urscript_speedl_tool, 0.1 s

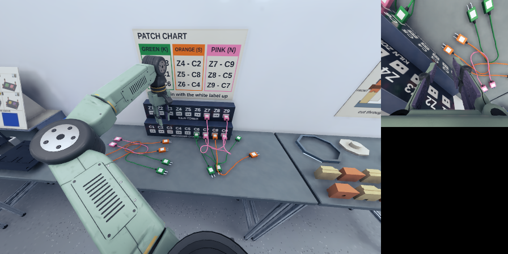R -135 364 520, 0 100 0, -74 0 -67, 36. Base. Camera 1360, 0 62 78, 100 0 0

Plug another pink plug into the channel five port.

speedl(in_tool([-0.183, 0.174, 0.052, -0.03, -0.01, -0.67]), a=5)
rq_move(178)
set_base([0.000, 0.000, 0.00])
